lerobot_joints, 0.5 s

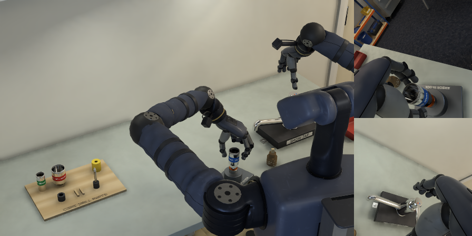R joints 102 34 -75 84 -111 88 -132, 640 -160 1171, 0 0 -100, 100 0 0, 96, tips 15 -12 123, 21 106 124, 4 106 125, -13 107 122, -28 104 102. L joints 99 26 -108 77 138 -64 -73, 537 45 971, -2 0 -100, 33 94 -1, 46, tips 15 -16 125, 24 -77 126, 6 -77 125, -10 -39 64, -22 -39 57. Torso joints 680. Camera -918 562 2101, 82 -19 -54, -23 -97 -1
{"right_j1.pos": 101.8, "right_j2.pos": 33.6, "right_j3.pos": -74.6, "right_j4.pos": 83.7, "right_j5.pos": -110.7, "right_j6.pos": 88.5, "right_j7.pos": -132.4, "right_grip.pos": 100, "right_thumb_x.pos": 15.0, "right_thumb_y.pos": -12.0, "right_thumb_z.pos": 123.1, "right_index_x.pos": 21.1, "right_index_y.pos": 105.6, "right_index_z.pos": 124.2, "right_middle_x.pos": 4.0, "right_middle_y.pos": 106.2, "right_middle_z.pos": 125.3, "right_ring_x.pos": -12.5, "right_ring_y.pos": 106.7, "right_ring_z.pos": 121.6, "right_little_x.pos": -28.1, "right_little_y.pos": 104.4, "right_little_z.pos": 102.2, "left_j1.pos": 99.2, "left_j2.pos": 26.0, "left_j3.pos": -108.0, "left_j4.pos": 76.6, "left_j5.pos": 138.2, "left_j6.pos": -64.5, "left_j7.pos": -73.2, "left_grip.pos": 48, "left_thumb_x.pos": 15.4, "left_thumb_y.pos": -16.1, "left_thumb_z.pos": 124.7, "left_index_x.pos": 23.6, "left_index_y.pos": -76.9, "left_index_z.pos": 125.7, "left_middle_x.pos": 6.4, "left_middle_y.pos": -76.6, "left_middle_z.pos": 124.9, "left_ring_x.pos": -10.0, "left_ring_y.pos": -39.1, "left_ring_z.pos": 63.8, "left_little_x.pos": -21.9, "left_little_y.pos": -39.5, "left_little_z.pos": 56.8, "t1.pos": 680.1}

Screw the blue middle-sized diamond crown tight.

{"right_j1.pos": 101.9, "right_j2.pos": 33.6, "right_j3.pos": -74.6, "right_j4.pos": 83.6, "right_j5.pos": -110.7, "right_j6.pos": 88.5, "right_j7.pos": -132.5, "right_grip.pos": 100, "right_thumb_x.pos": 14.9, "right_thumb_y.pos": -11.9, "right_thumb_z.pos": 123.1, "right_index_x.pos": 21.1, "right_index_y.pos": 105.6, "right_index_z.pos": 124.3, "right_middle_x.pos": 3.9, "right_middle_y.pos": 106.2, "right_middle_z.pos": 125.3, "right_ring_x.pos": -12.6, "right_ring_y.pos": 106.7, "right_ring_z.pos": 121.6, "right_little_x.pos": -28.2, "right_little_y.pos": 104.3, "right_little_z.pos": 102.2, "left_j1.pos": 119.5, "left_j2.pos": 27.4, "left_j3.pos": -133.1, "left_j4.pos": 100.9, "left_j5.pos": 122.4, "left_j6.pos": -22.4, "left_j7.pos": -11.4, "left_grip.pos": 48, "left_thumb_x.pos": 15.3, "left_thumb_y.pos": -15.6, "left_thumb_z.pos": 124.7, "left_index_x.pos": 23.6, "left_index_y.pos": -76.9, "left_index_z.pos": 125.6, "left_middle_x.pos": 6.4, "left_middle_y.pos": -76.7, "left_middle_z.pos": 124.9, "left_ring_x.pos": -10.0, "left_ring_y.pos": -40.2, "left_ring_z.pos": 65.3, "left_little_x.pos": -20.9, "left_little_y.pos": -39.5, "left_little_z.pos": 59.1, "t1.pos": 679.2}
